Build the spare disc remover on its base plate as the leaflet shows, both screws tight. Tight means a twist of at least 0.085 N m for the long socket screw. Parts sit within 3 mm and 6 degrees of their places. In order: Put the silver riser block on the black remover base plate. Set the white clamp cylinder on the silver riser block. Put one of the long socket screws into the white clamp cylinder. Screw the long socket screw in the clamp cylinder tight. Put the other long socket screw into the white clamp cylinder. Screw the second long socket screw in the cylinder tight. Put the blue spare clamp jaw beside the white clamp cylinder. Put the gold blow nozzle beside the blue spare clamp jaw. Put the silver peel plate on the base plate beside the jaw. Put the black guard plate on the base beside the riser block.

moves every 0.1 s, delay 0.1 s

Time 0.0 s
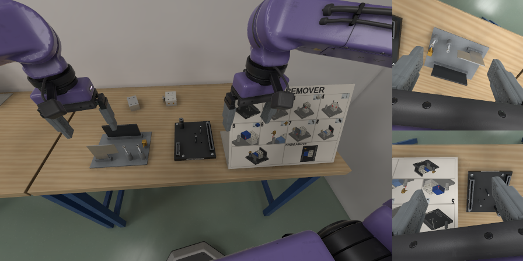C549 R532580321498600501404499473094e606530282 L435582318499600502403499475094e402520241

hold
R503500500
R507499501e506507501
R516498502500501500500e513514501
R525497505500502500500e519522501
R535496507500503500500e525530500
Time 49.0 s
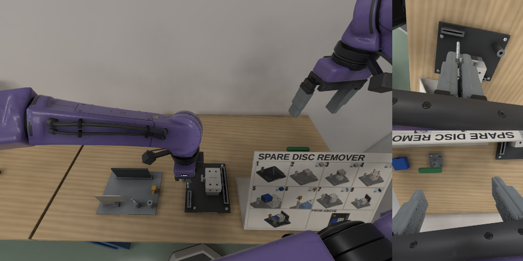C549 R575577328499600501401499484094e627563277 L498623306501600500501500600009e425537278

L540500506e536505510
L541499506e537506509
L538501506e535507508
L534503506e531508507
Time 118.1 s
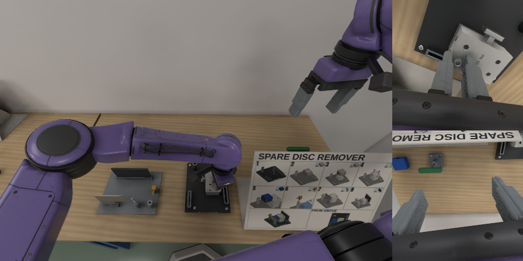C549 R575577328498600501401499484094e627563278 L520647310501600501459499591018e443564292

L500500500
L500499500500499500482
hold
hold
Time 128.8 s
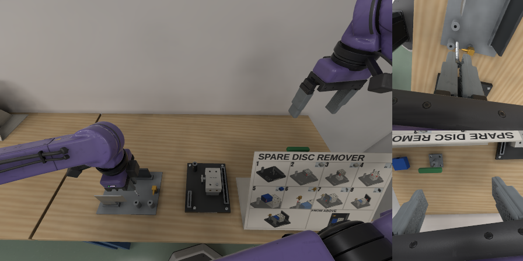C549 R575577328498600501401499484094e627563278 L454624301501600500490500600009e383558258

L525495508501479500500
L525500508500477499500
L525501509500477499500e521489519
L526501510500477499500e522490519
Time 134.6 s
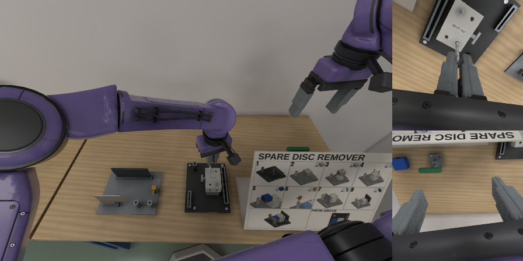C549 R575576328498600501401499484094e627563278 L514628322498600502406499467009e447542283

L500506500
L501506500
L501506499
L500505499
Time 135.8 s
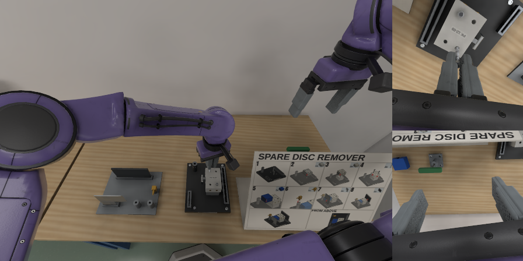C549 R575577328498600501401499484094e627563278 L514635322498600502406499467009e448545285

L499506500
L499506500
L500505500
L500505500
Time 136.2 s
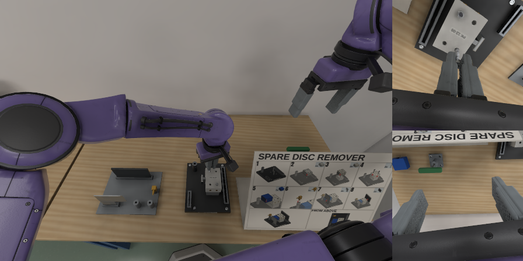C549 R575577328498600501401499484094e627563278 L514637322498600502406499467009e448546285

L500505500
L500506500
L500506499
L500506499
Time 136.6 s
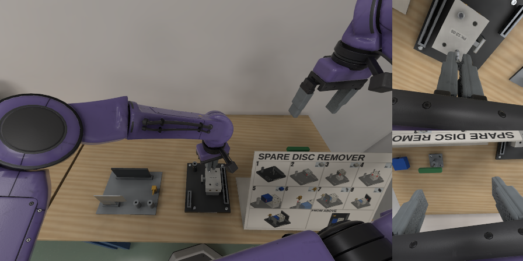C549 R575577328498600501401499484094e627563278 L514639322498600502406499467009e448547286

L500506499
L500506500
L500506501
L500506500
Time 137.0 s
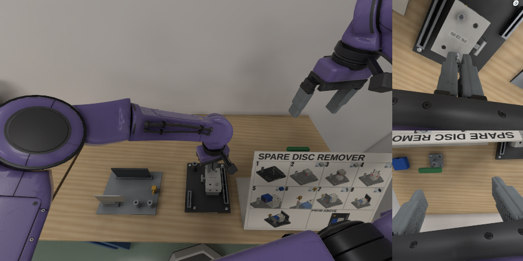C549 R575577328498600501401499484094e627563278 L514641322498600502406499467009e449548286

L499507500
L500506499
L500506499
L501505500
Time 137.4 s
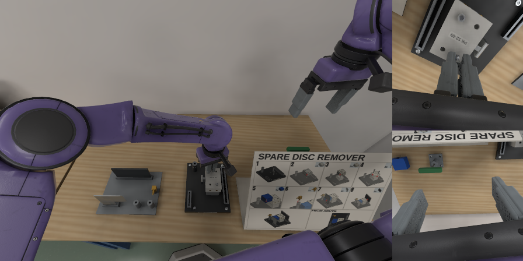C549 R575577328498600501401499484094e627563278 L514643322498600502406499467009e450549287

L501505501
L500504501
L500504500
hold
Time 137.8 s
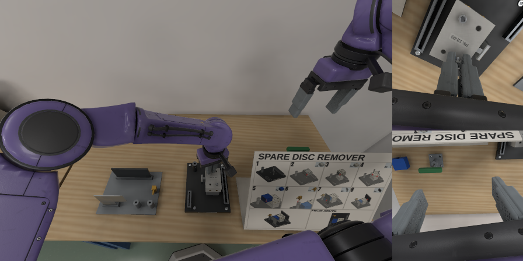C549 R575577328498600501401499484094e627563278 L514645322498600502406499467009e450550287

L500502500
L500501500
L500502499
hold
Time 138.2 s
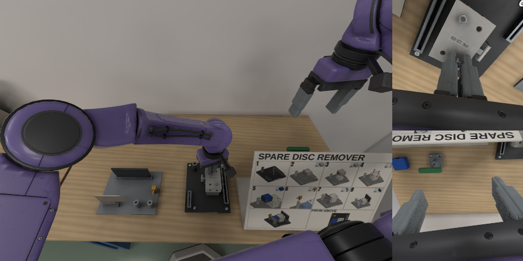C549 R575577328498600501401499484094e627563278 L514646322498600502406499467009e450550287

hold
L500500500
hold
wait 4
L500500500500501499506
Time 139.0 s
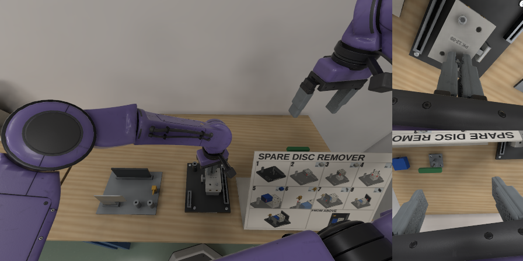C549 R575577328498600501401499484094e627563278 L514646322498600502406499467009e451550287

L500500500500508499500
L500500500500518499500
L499500500500535500500
L499500500500551500500e486517508
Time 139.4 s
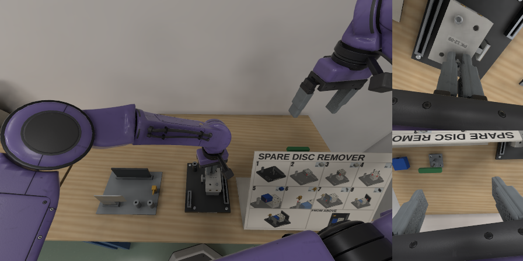C549 R575577328498600501401499484094e627563278 L514646322499600502402500479009e450551287

L499500500500562500500
L498500500500566500500e482524509
L498500500500566500500
L499500500500566500500e485525507
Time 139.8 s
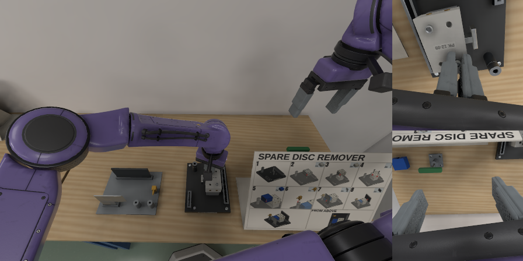C549 R575577328498600501401499484094e627563277 L513646323500600502412499547009e445556290

L499500500500566500500
L499500500500566500500e489524505
L499500500500567500500
L500500500500567500500e491523503
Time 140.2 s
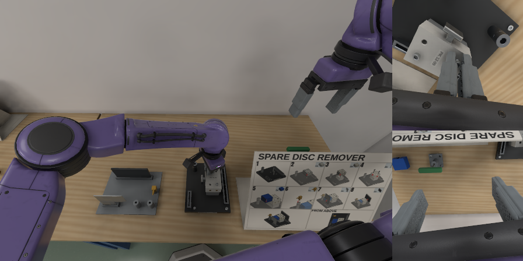C549 R575577328498600501401499484094e627563277 L513646323502600501470499595009e440564292

L500500500500567500500e494523503
L500500500500566500500e493524502
L501500499500566500500
L501500499500566500500e495523501
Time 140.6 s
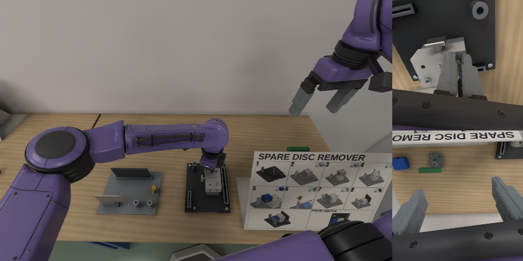C549 R575577328498600501401499484094e627563277 L514646324502600500546499589009e438572293

L501500499500567500500
L501500499500567500500e498522500
L501500499500567500500
L501500499500567500500e499521499
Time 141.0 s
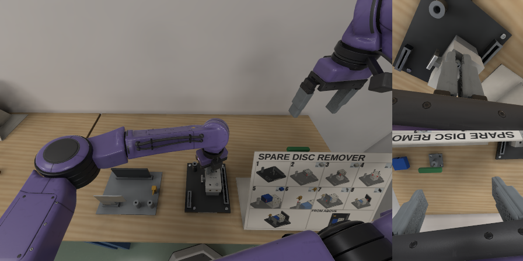C549 R575576328498600501401499484094e627563277 L515646324501600499598500521009e436581293

L501500499499567500500
L501499499499567500500e501522498
L501499498500566499500
L500499498500563499500e499520497
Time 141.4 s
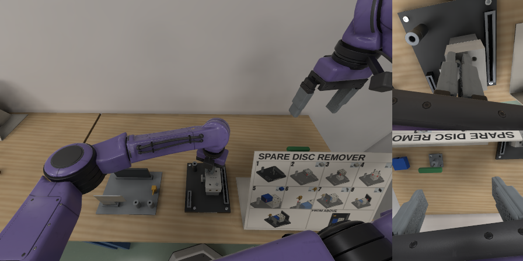C549 R575576328498600501401499484094e627563277 L515646323499600498584500445009e437587292

L500499498500545499500
hold
hold
hold
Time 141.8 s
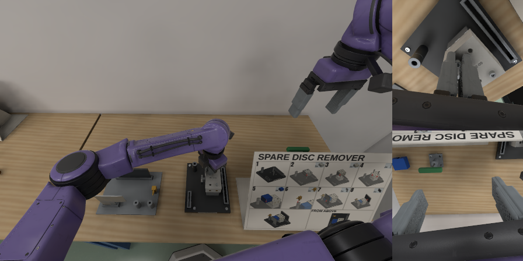C549 R575577328498600501401499484094e627563277 L515646323499600499556499417009e436591292

hold
L500500499500500500514
L500500499500500500509
hold
hold
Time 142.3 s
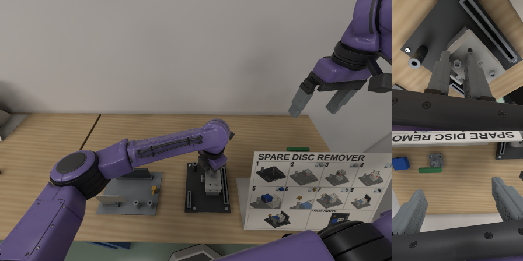C549 R575577328498600501401499484094e627563278 L515646323499600499556499417018e436591292

L500500500500496500500
L499500500500491500500
L499501500500477500500
L499501500500459500500e500490502
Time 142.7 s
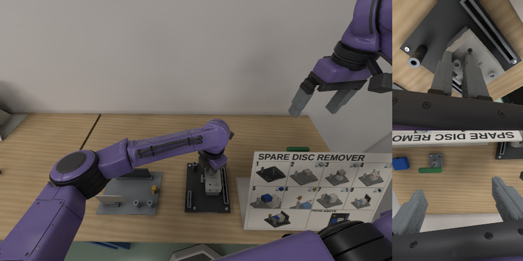C549 R575577328498600501401499484094e627563278 L515646323499600499561499421018e436590292

L499501500500443500500
L499500500500435500500e500485502
L499500500500433500500
L500500500499433500500e501484501
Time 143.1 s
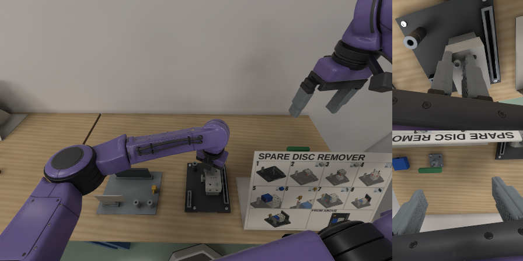C549 R575576328498600501401499484094e627563278 L515647323500600498596499472018e436585293

L500500500499433500500
L500499500500433500500e502481501
L499499500500433500500
L499499499500433500500e503479500
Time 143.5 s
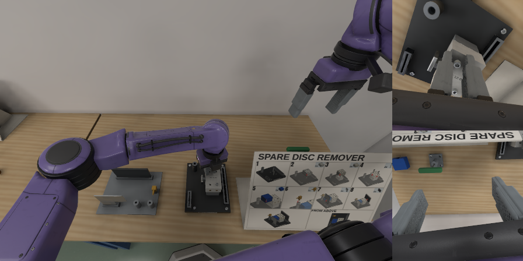C549 R575577328498600501401499484094e627563278 L515647324502600499587499549018e437578293

L499499500500433500500
L500499500500433500500e506480499
L500499500500433500500
L500500500499432500500e507482498
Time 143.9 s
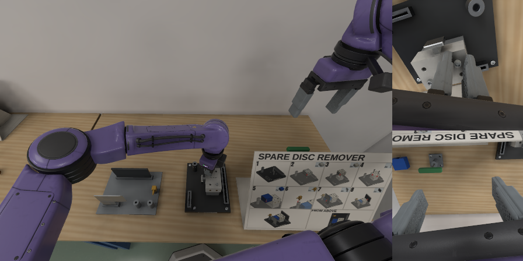C549 R575577328498600501401499484094e627563278 L514646324502600501527499596018e439570293

L500499500500433500500
L500500500500433500500e510480497
L500499499500433500500
L500500499500433500500e510479495
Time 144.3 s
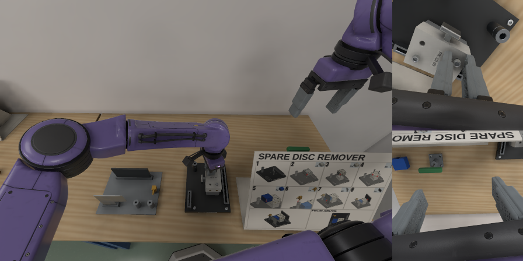C549 R575577328498600501401499484094e627563278 L514646324501600502450499587018e442563292

L499500500500433500500
L499500500500433500500
L500500501500433499500e514478492
L500500500500432500500
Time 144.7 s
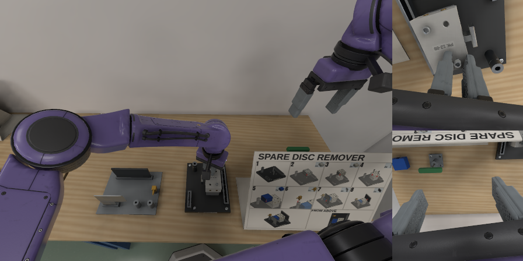C549 R575577328498600501401499484094e627563278 L513647323499600502403499526018e447555289

L500500500500444500500e512486493
L500499500500465500500
hold
hold
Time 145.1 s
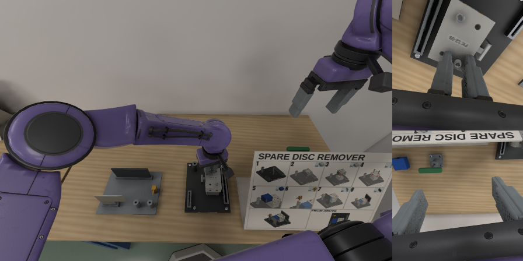C549 R575576328498600501401499484094e627563278 L514646323498600502406499467018e450551287

L499500500500500500496
hold
L500500500500501500496
L500500500500501500496
